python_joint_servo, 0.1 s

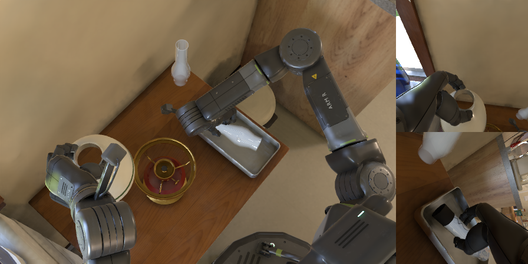R joints 113 48 -126 103 88 -101 139, 413 -349 750, -35 7 -93, -7 -100 -5, 29, tips 15 25 124, 24 69 126, 6 70 125, -10 43 56, -22 42 50. L joints 109 16 -49 81 65 -90 77, 592 -13 1168, 7 -59 -80, -99 -11 0, 48, tips 15 -14 124, 23 -77 125, 6 -77 125, -10 -43 56, -22 -42 51. Torso joints 175. Camera 351 158 1933, 9 -36 -93, -92 -39 6
right.servo_j([1.972, 0.834, -2.203, 1.795, 1.536, -1.761, 2.425])
right.gripper.move(0.029)
right.move_thumb(0.015, 0.025, 0.124)
right.move_index(0.024, 0.069, 0.126)
right.move_middle(0.006, 0.070, 0.125)
right.move_ring(-0.010, 0.043, 0.056)
right.move_little(-0.022, 0.042, 0.050)
left.servo_j([1.897, 0.282, -0.856, 1.412, 1.136, -1.567, 1.337])
left.gripper.move(0.048)
left.move_thumb(0.015, -0.014, 0.124)
left.move_index(0.023, -0.077, 0.125)
left.move_middle(0.006, -0.077, 0.125)
left.move_ring(-0.010, -0.043, 0.056)
left.move_little(-0.022, -0.042, 0.051)
torso.move(0.175)

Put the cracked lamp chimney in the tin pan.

right.servo_j([1.968, 0.833, -2.203, 1.792, 1.534, -1.758, 2.425])
right.gripper.move(0.016)
right.move_thumb(0.015, 0.024, 0.124)
right.move_index(0.024, 0.068, 0.126)
right.move_middle(0.006, 0.069, 0.125)
left.servo_j([1.898, 0.282, -0.855, 1.411, 1.136, -1.568, 1.336])
left.gripper.move(0.033)
left.move_thumb(0.016, -0.032, 0.121)
left.move_index(0.023, -0.069, 0.124)
left.move_middle(0.006, -0.068, 0.123)
left.move_ring(-0.011, -0.042, 0.056)
